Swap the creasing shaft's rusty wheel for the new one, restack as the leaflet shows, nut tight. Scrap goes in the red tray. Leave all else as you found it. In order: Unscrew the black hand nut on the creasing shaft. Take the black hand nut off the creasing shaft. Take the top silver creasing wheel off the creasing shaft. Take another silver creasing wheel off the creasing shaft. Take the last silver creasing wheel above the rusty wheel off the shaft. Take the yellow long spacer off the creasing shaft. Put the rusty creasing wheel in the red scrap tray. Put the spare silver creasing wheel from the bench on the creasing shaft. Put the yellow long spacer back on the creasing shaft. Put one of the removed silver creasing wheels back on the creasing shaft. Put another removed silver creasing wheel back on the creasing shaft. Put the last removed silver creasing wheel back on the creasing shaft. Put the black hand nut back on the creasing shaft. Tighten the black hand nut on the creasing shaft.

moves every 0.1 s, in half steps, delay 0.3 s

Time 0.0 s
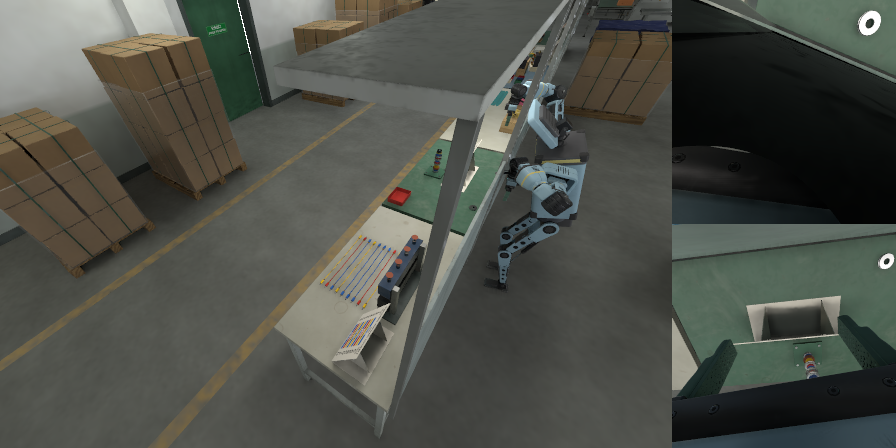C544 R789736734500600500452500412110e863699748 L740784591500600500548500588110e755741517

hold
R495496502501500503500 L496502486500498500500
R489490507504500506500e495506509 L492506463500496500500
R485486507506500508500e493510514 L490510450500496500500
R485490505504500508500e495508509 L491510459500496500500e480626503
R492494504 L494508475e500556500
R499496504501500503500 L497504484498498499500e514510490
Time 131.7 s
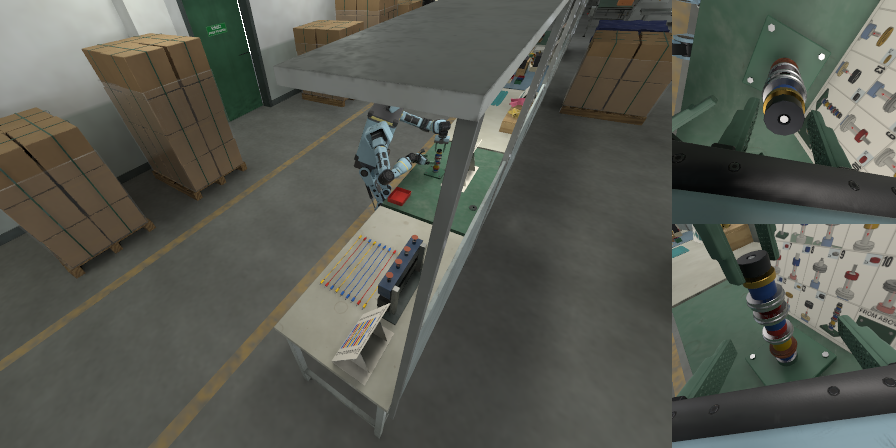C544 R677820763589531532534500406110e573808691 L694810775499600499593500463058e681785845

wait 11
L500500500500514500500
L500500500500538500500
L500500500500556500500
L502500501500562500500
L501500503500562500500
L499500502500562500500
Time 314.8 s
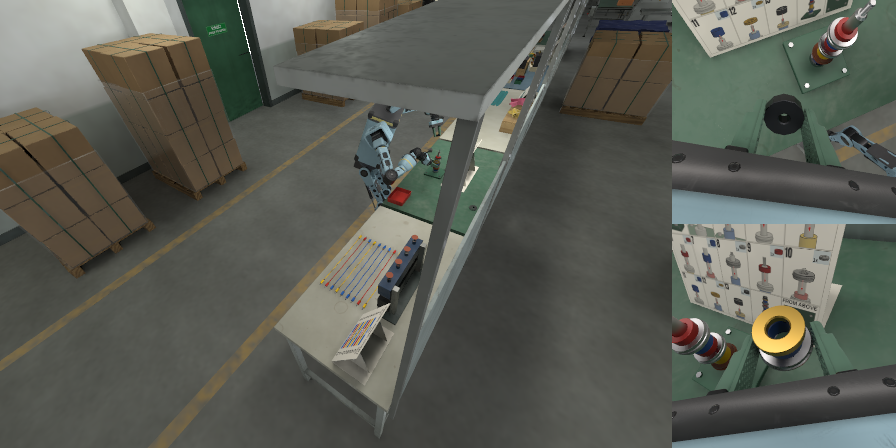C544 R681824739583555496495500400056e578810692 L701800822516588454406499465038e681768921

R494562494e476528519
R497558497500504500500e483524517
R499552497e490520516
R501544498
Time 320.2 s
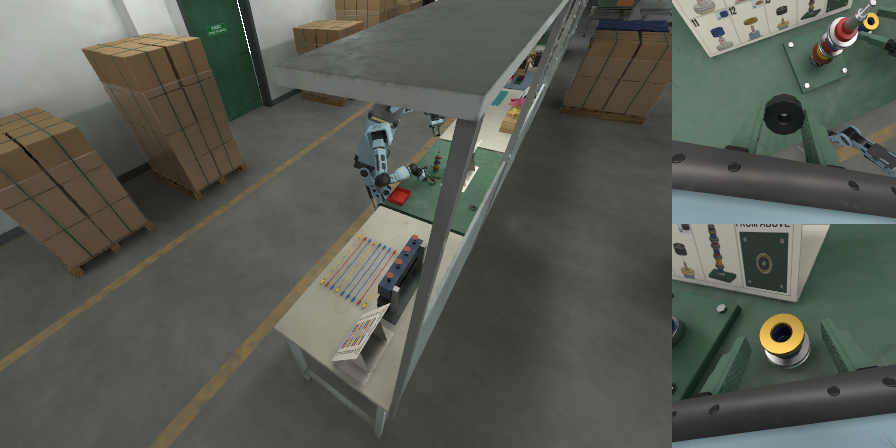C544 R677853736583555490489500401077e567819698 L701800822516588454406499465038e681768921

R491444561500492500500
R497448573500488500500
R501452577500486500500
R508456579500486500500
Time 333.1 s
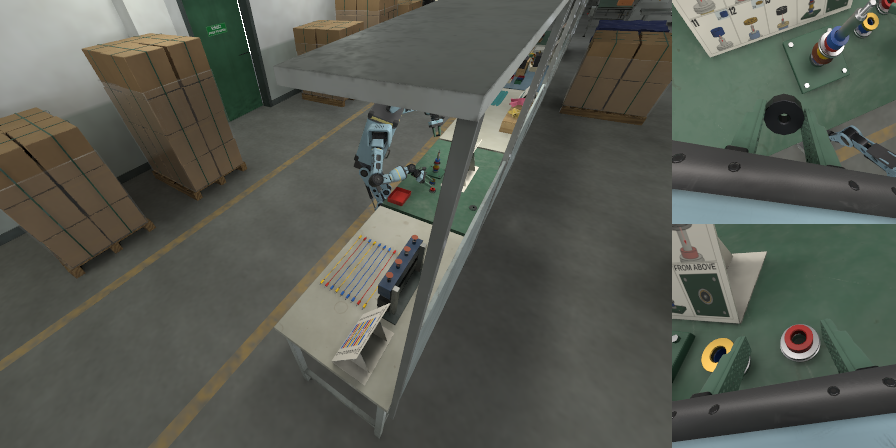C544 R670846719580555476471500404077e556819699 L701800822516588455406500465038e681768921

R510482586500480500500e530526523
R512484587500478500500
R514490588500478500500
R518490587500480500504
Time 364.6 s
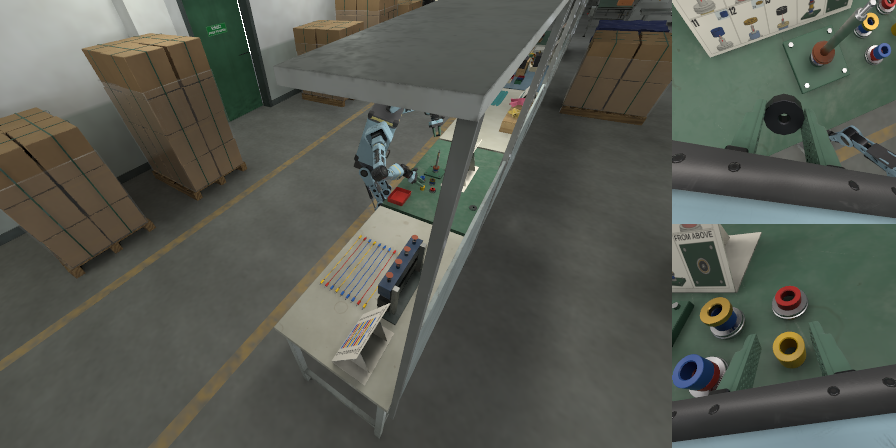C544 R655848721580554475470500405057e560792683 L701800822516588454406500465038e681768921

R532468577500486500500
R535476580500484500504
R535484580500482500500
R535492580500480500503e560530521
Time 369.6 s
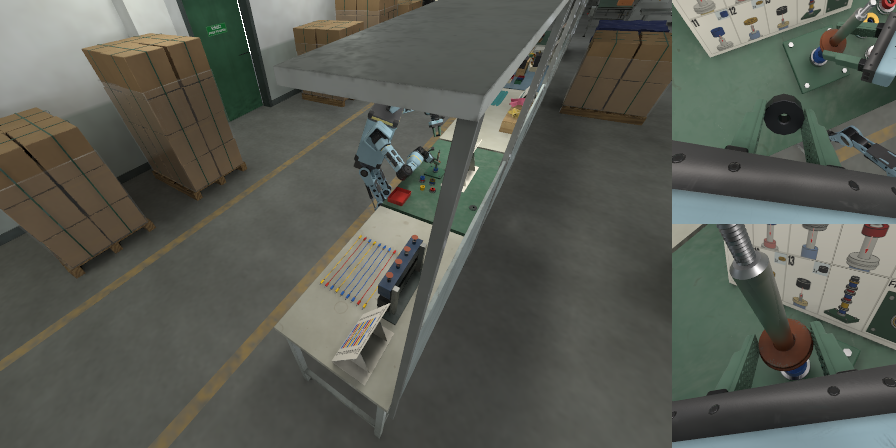C544 R697833775584554507509500400056e610808706 L701800822516588454406499465038e681768921

R500468500
R499466502
R498466499
R500466500
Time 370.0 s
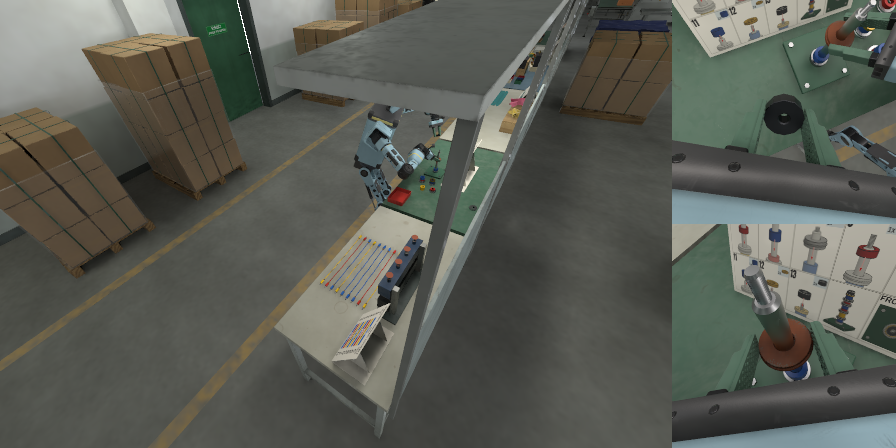C544 R697827775583555507509500400056e612806705 L701800822516588454406499465038e681768921

R500468500
R500466500
R500466500
R500466500
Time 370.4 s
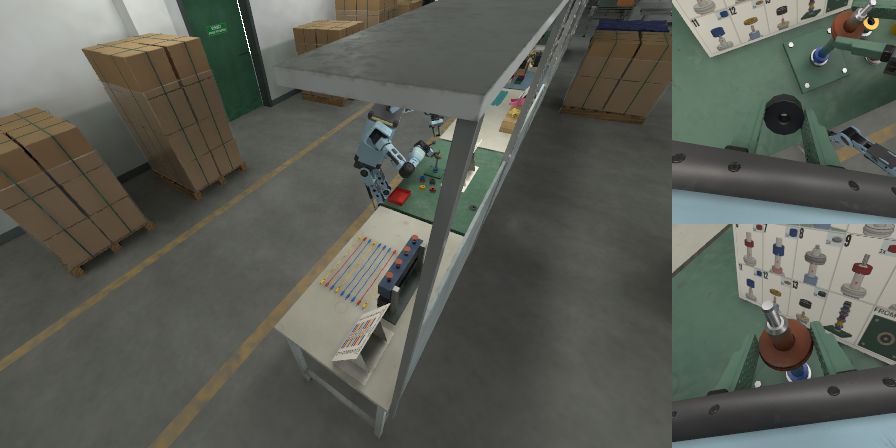C544 R697820775584555507509500400056e614802704 L701800822516588455406499465038e681768921

R500466500
R500466500
R500466500
R500468500
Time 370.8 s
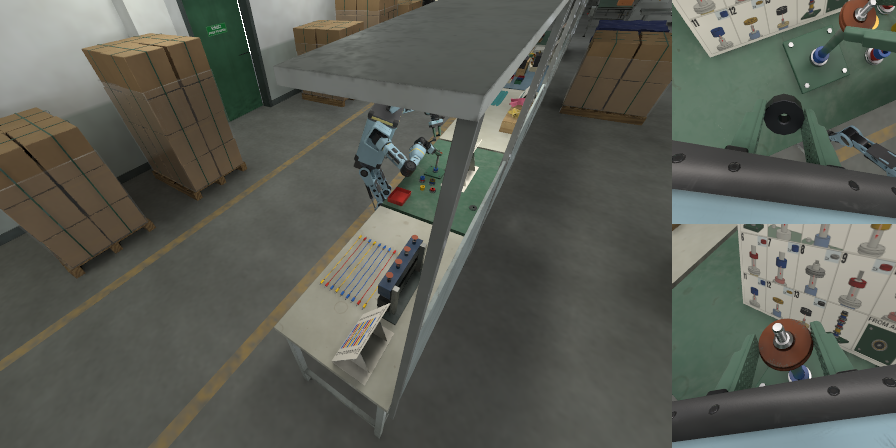C544 R697813775583555507509500400056e617799704 L701800822516588454406499465038e681768921

R500466500
R500466500
R497470490
R493476478
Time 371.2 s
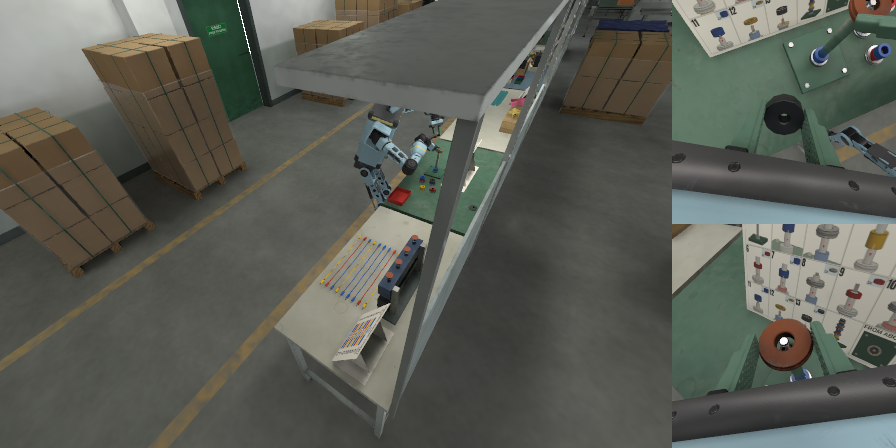C544 R697806775583555507509500400056e619795704 L701800822516588455406499465038e681768921

R488486462
R481494451
R474508442501502498500
R467522442
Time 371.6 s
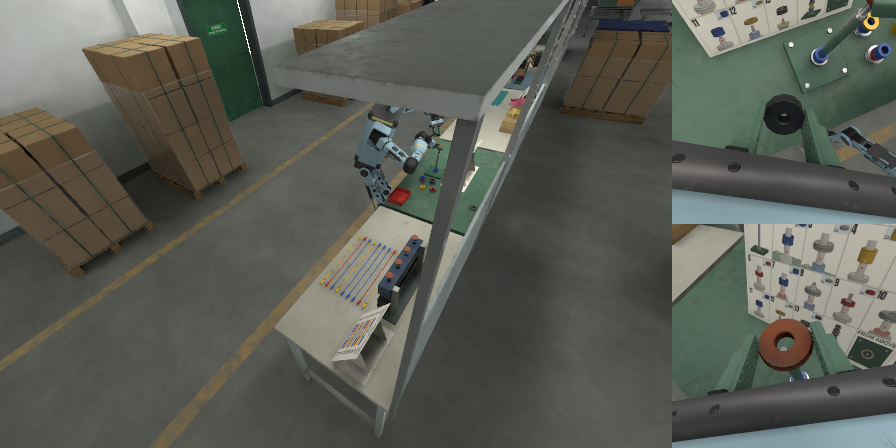C544 R696800772584554507509500400056e617792700 L701800822516587454406499465038e681768921

R468542446500504500500
R473550457
R483536475
hold
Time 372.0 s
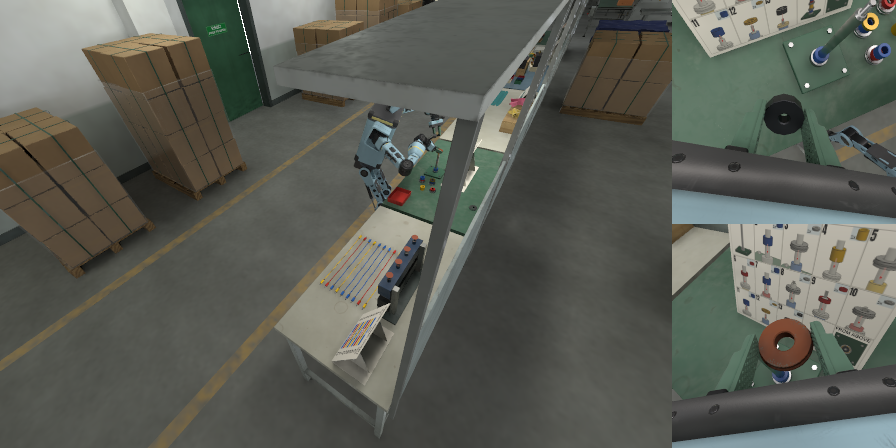C544 R690803760584554506507500400056e603792692 L701800822516587454406499465038e681768921

hold
hold
hold
hold
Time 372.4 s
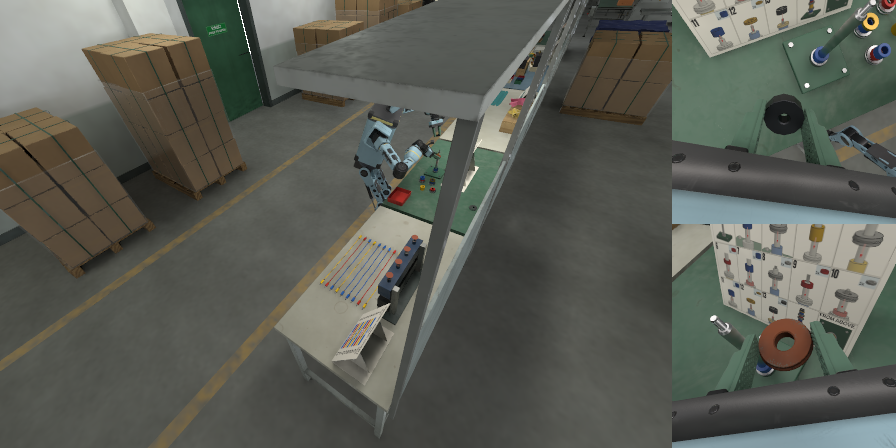C544 R687809755584554505506500400056e598794690 L701800822516588455406500465038e681768921

R491528484500502500500
R482558468500504500500
R478572460500506500500
R475568462500506500500
R472562458500506500500
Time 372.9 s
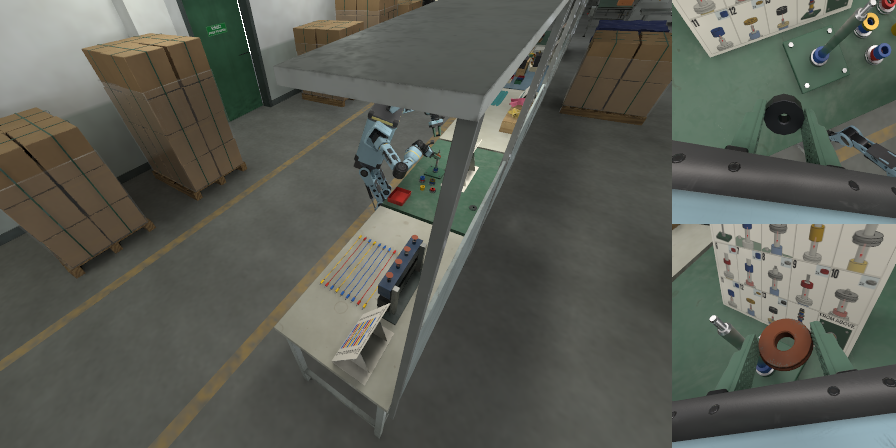C544 R686813753584554505505500400056e593795689 L701800822516587454406499465038e681768921

R467554450
R459546441500504500500
R456538438500506500500
R454528439500506500500
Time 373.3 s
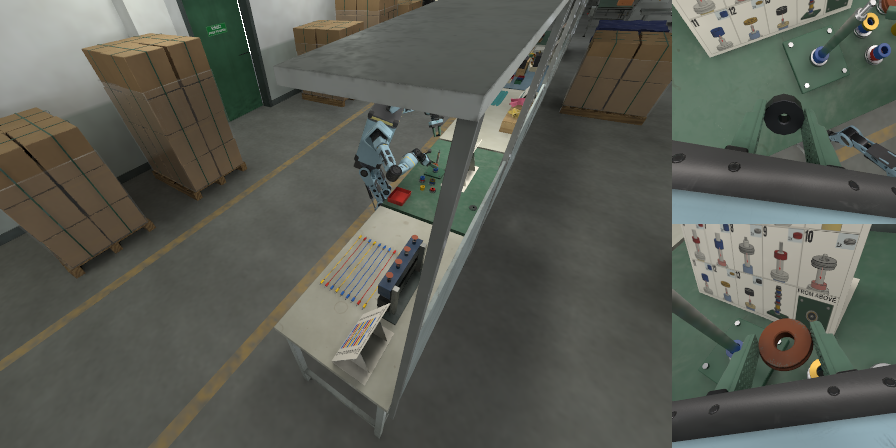C544 R681828744584554501501500400056e581797686 L701800822516588454406499465038e681768921

R453520441500506500500
R449516440
R448514437500504500500
R445510438
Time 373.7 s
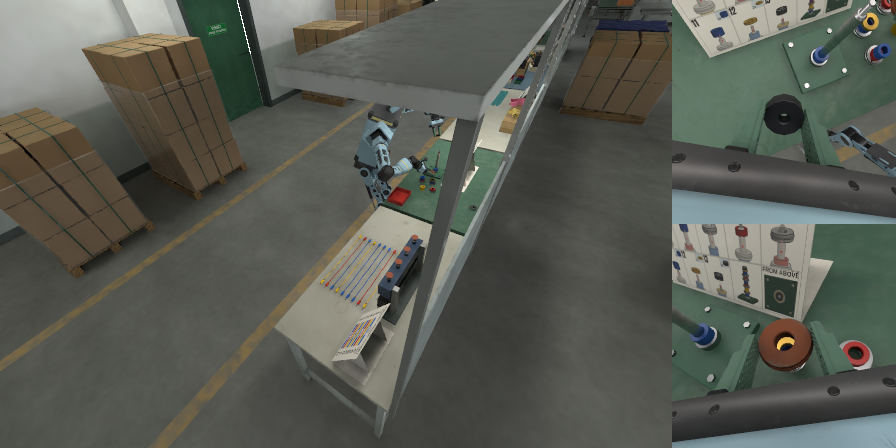C544 R671835731584554498497500400056e566791682 L701800822516587454406499465038e681768921

R443506440500504500500
R440504443
R438502448
R438500453
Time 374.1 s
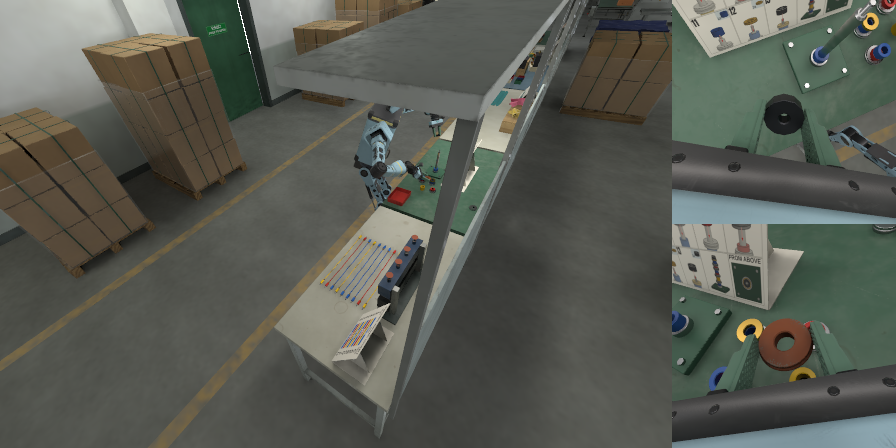C544 R660838718584554496495500400056e552778681 L701800822516588454406499465038e681768921

R439498457499502502500
R441498464500502506500
R440500470501502509500
R440500472500502511500
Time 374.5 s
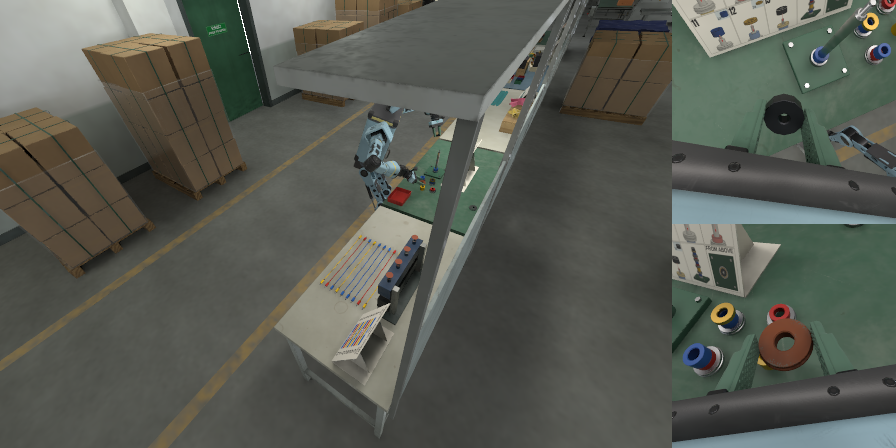C544 R647838707584555495494500400056e542764682 L701800822516588454406499465038e681768921

R437502474500502513500
R437504475501502515500
R436508477502502518500
R437514480502504518500
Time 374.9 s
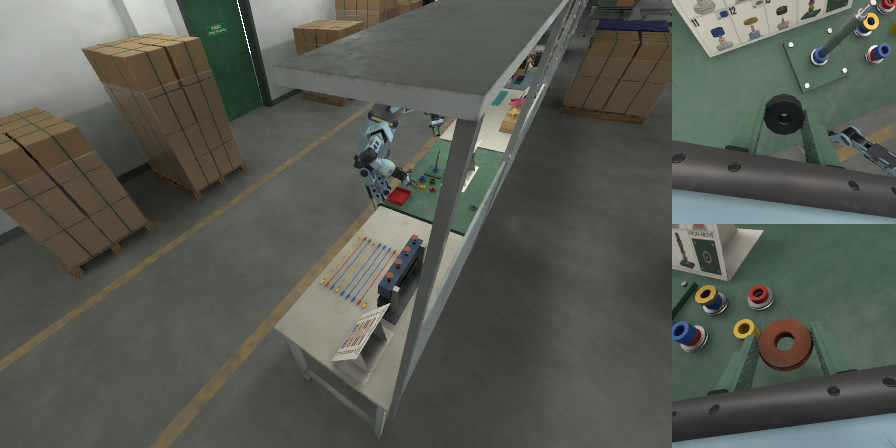C544 R634838700580560494492500400056e536751685 L701800822516588454406499465038e681768921

R440520483501504515500e482478515
R444532484502502513500
R450540486500502513500
R463544491500502511500
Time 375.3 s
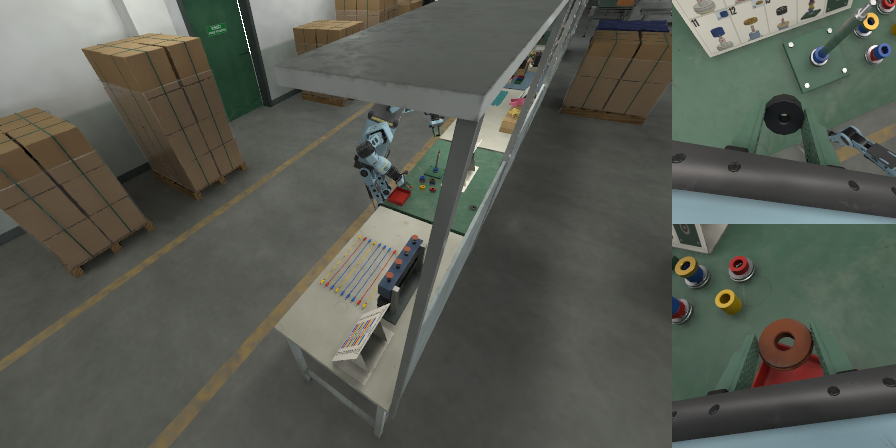C544 R620841696571570493490500400056e532743689 L701800822516588454406499465038e681768921

R478544496
R487538500501500504500
R494530500
R496520499
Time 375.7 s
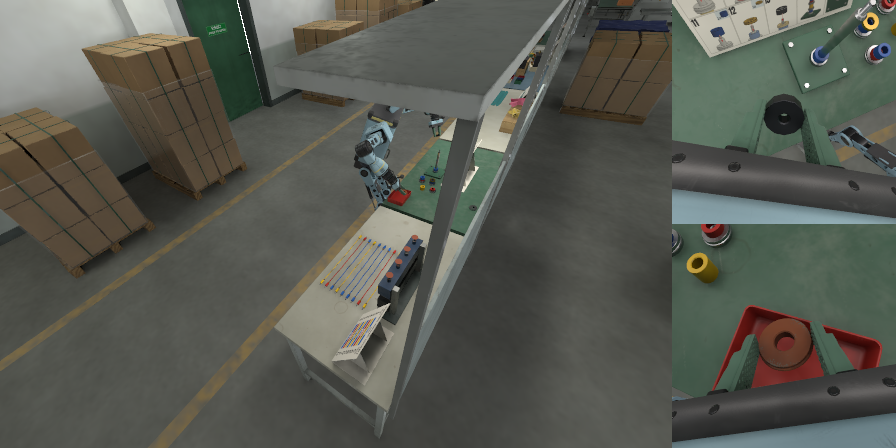C544 R611850693565576493489500401056e531746688 L701800822516588455406499465038e681768921

R498514499
hold
hold
hold
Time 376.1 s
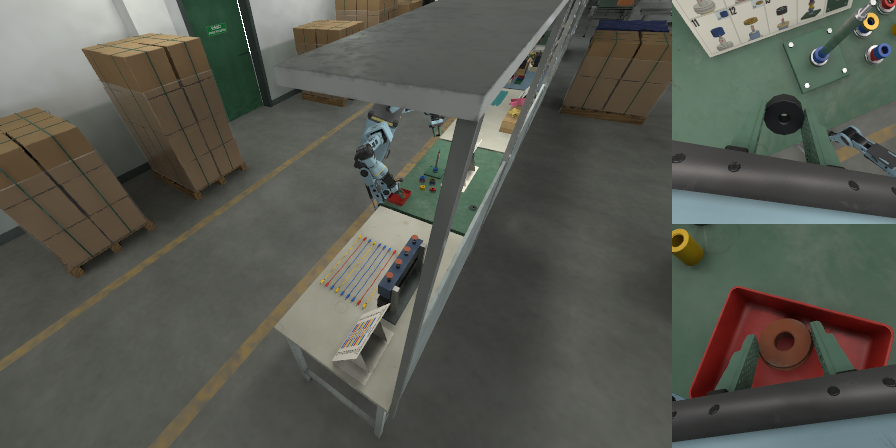C544 R609856693564577493489500401056e533750687 L701800822516588455406499465038e681768921

hold
R500502500
R500504500
R500504500
R500504500
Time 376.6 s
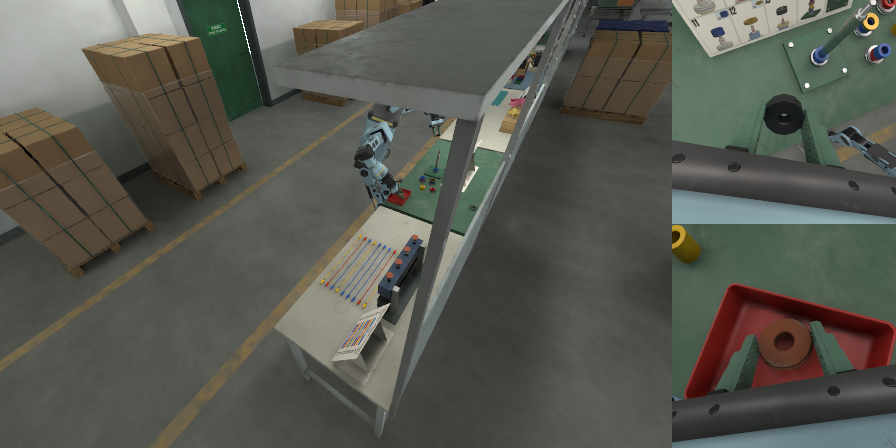C544 R609857693564577493489500401056e533750687 L701800822516588454406500465038e681768921

R500504500
R500504500
R500504500
R499504502
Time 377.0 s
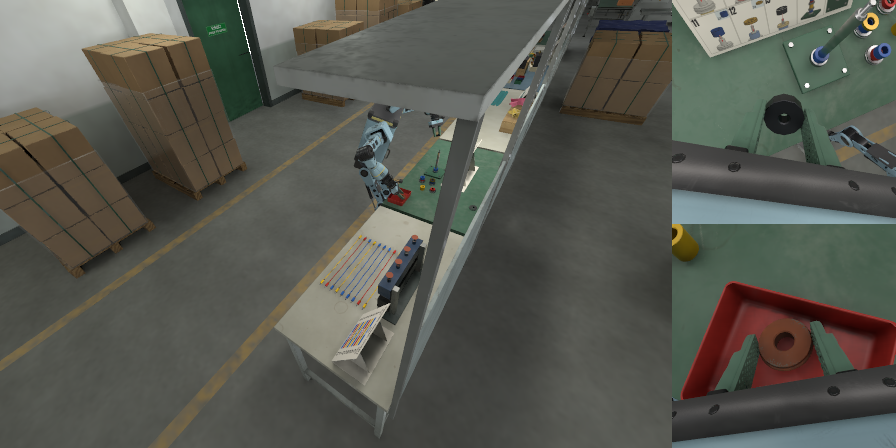C544 R610858693564577493489500401056e533751686 L701800822516588455406499465038e681768921

R499504502
R500498500
hold
hold
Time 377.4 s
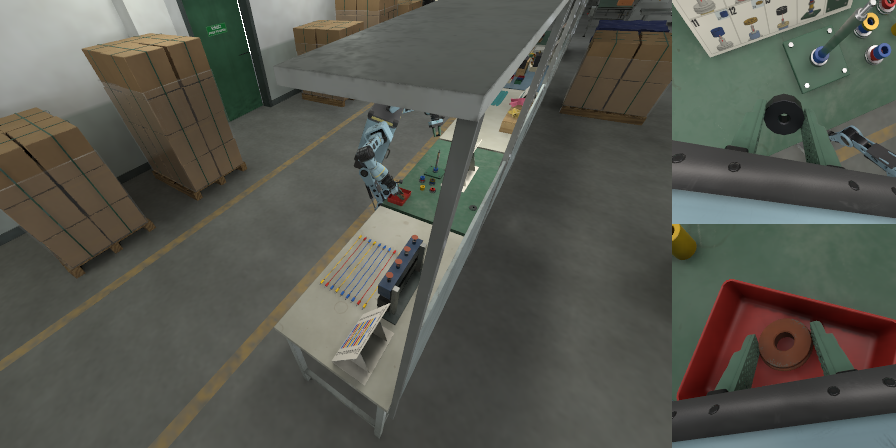C544 R610859693564576492489500401056e533752686 L701800822516588454406500465038e681768921

hold
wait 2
R499500502500500500515
R499500502500500500504
hold
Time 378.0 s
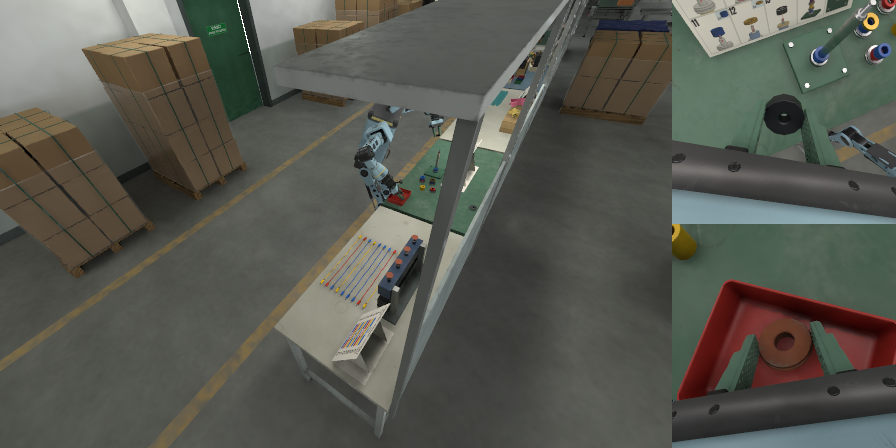C544 R610858693564577493489500401056e534752686 L701800822516588455406499465038e681768921

hold
R500500500500500500504
hold
R500500500500500500506
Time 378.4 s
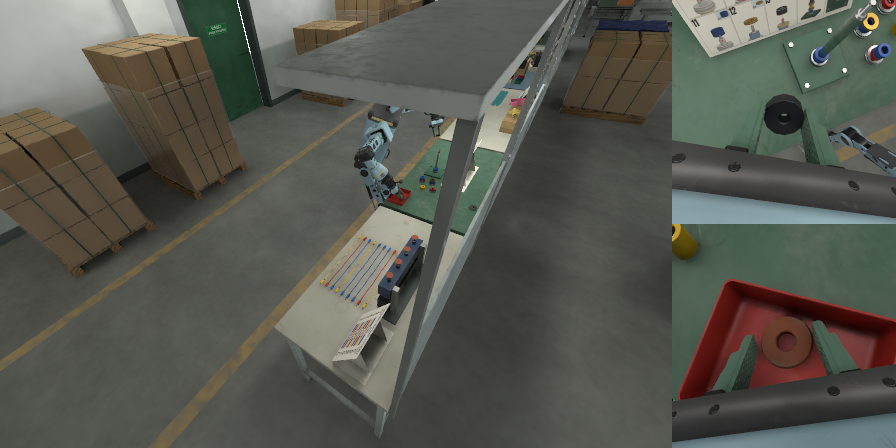C544 R610858693564577493489500401060e534752686 L701800822516588454406500465038e681768921

hold
hold
hold
R500494500
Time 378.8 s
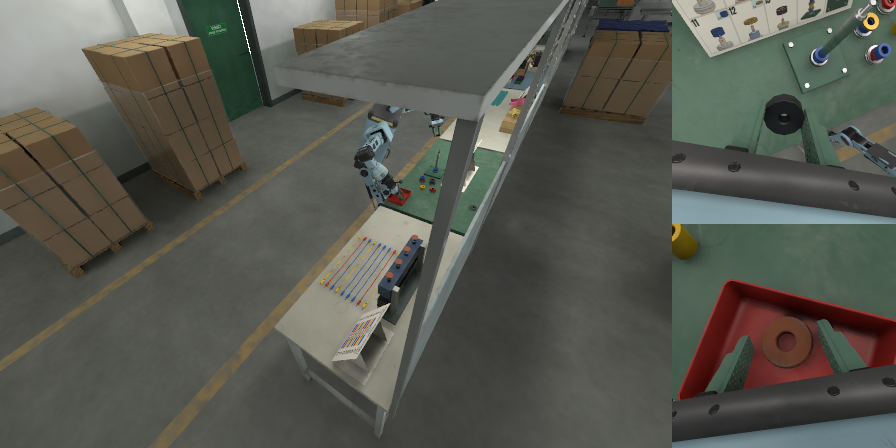C544 R610858693564577493489500401070e534752686 L701800822516588454406499465038e681768921

R500488500
R500478500
R500470500
R501460503
R505452504501500498500
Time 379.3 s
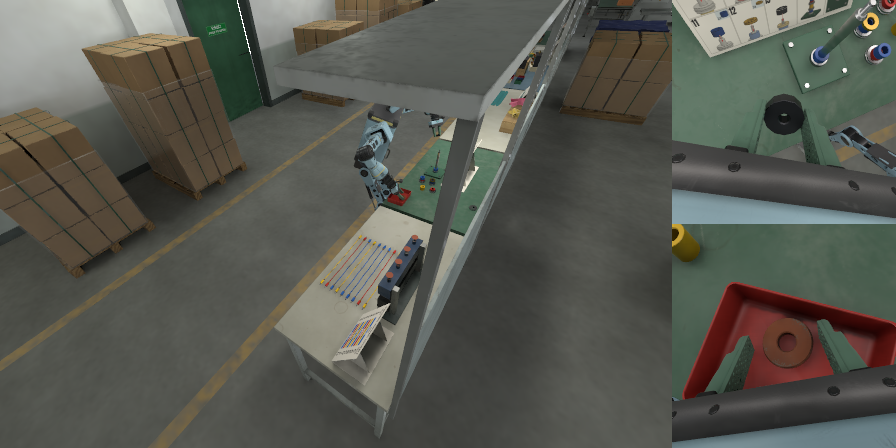C544 R610856693564577493489500401070e533749687 L701800822516588455406499465038e681768921

R526452509500502494500
R550460515500502489504
R569470520497502484500
R581480522497504478500
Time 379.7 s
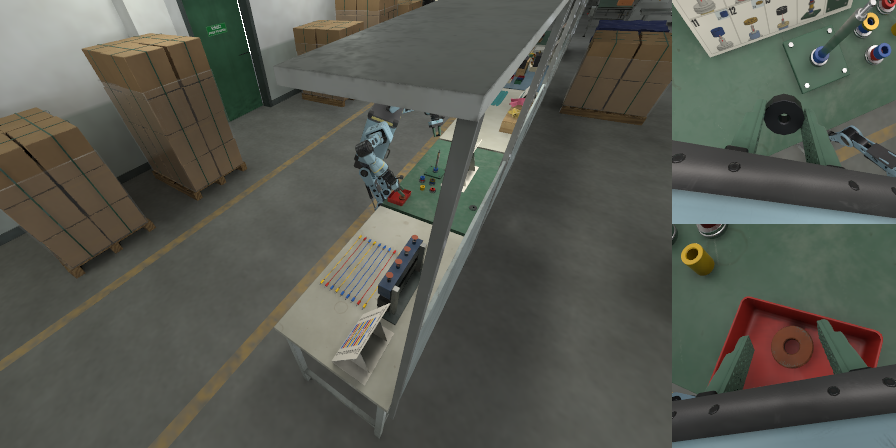C544 R612846694565575492488500401070e532742689 L701800822516588454406500465038e681768921

R584488521497504473500
R584492519497504473500
R585494513495504477500
R586496509497504484500
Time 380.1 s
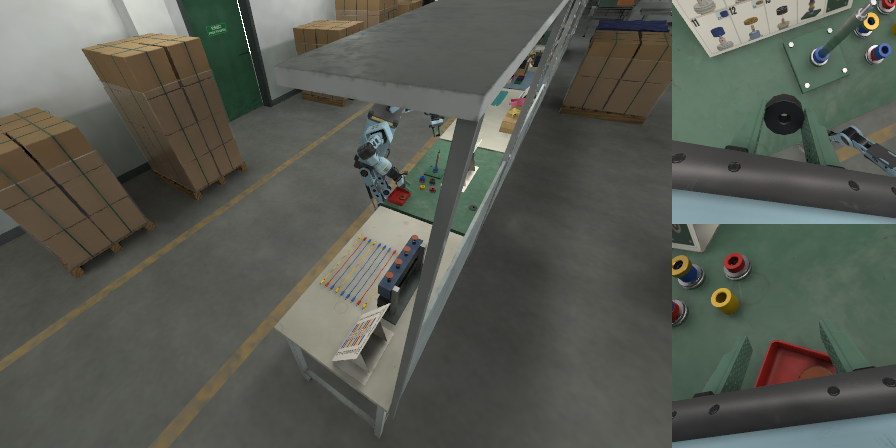C544 R626842698574567490486500401074e535747686 L701800822516588455406499465038e681768921

R590494498499504491500
R592490486499504496500
R591486477498508499500
R588482472500512500504
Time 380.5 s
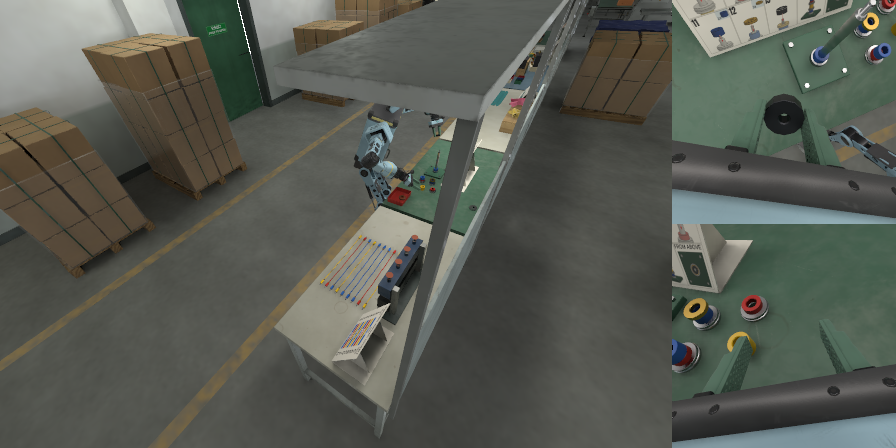C544 R647841700582555486483500401074e544767681 L701800822516588455406500465038e681768921

R586476467500516500500
R584470462500518500500e560538498
R580468458500520500500e566532500
R577468457500524500500e567530502
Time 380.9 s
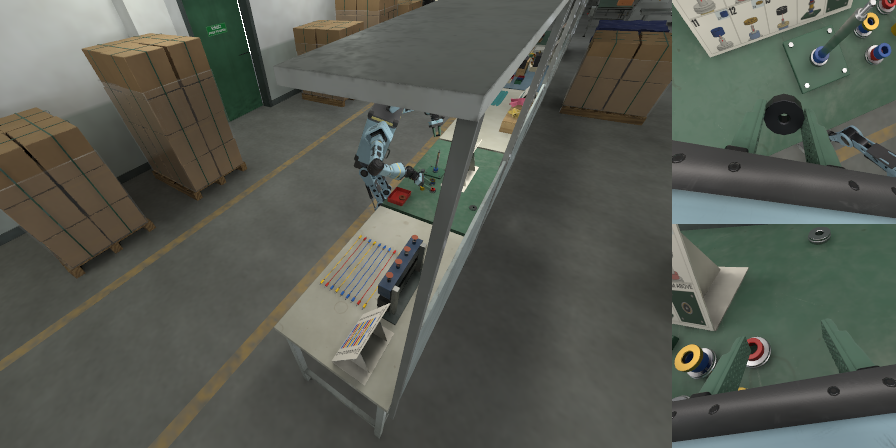C544 R666837694581554479475500403078e554779680 L701800822516588455406500465038e681768921

R575470456500524500500
R577466455500524500500
R574464454500522500500
R570460453498520499500
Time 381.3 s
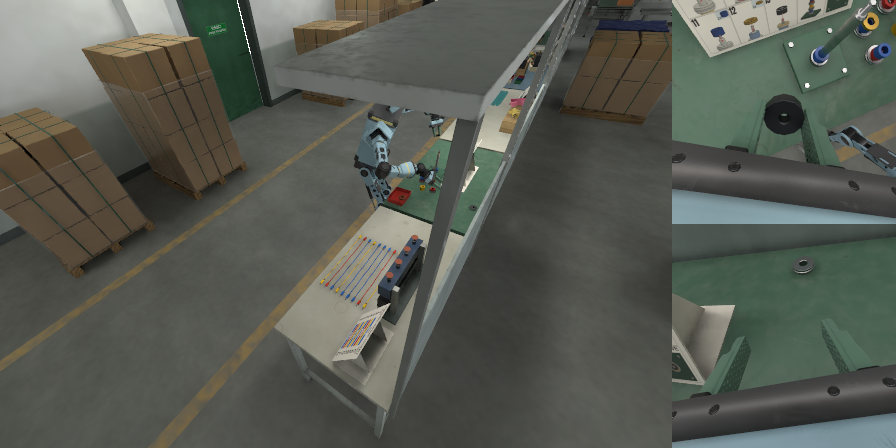C544 R683830685577555466460500408078e569786681 L701800822517588455406500465038e681767921

R563462454498516499500
R557464459500512500500
R548468466500508500500
R540472472500506500505
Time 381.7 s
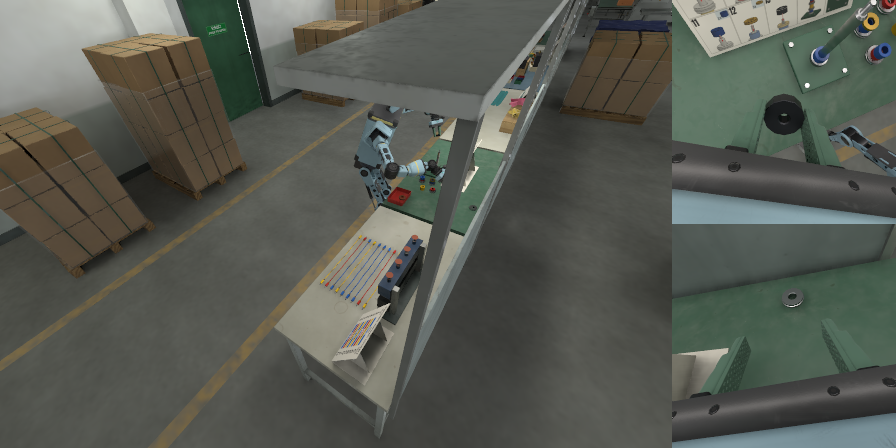C544 R699822676571554456447500415078e584789684 L701800822516588455406500465038e681768921

R530476476
R524480481501502498500
R517486487499502497497
R511492493
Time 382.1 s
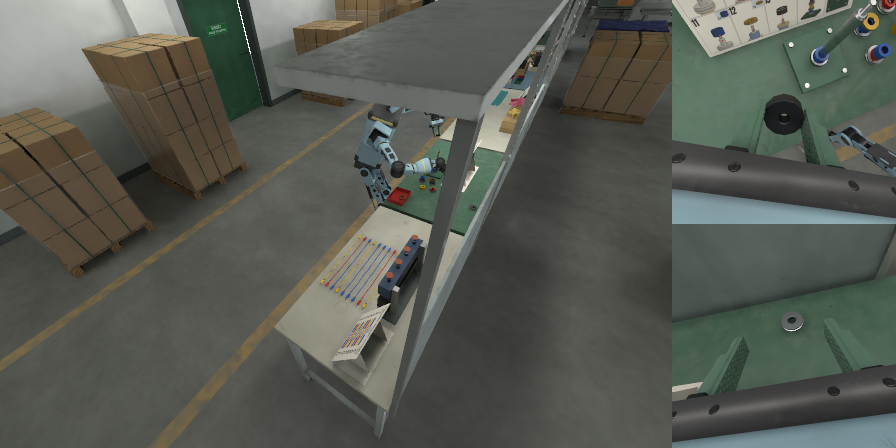C544 R707816669569555453443500418083e593788686 L701800822516588455406500465038e681768921

hold
R502498501500500500500
hold
hold
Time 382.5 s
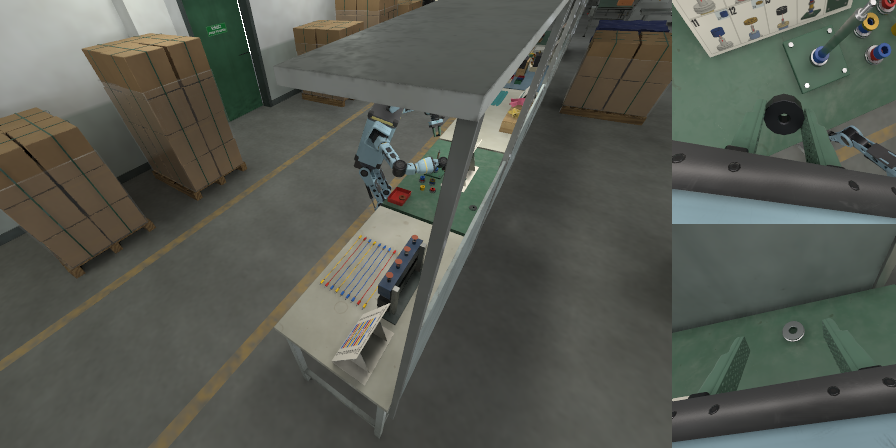C544 R710814667569554452442500418080e595787687 L701800822516588454406499465038e681768921

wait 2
R498508499 L500506500e503514499
R496526499501500503500e499520496 L500522500501500503500e508542494
R498544499e503542492 L500540500e514570490
R501550498501500503500e503556491 L500548500e516584491
R500556500e501564492 L500554500e514590490
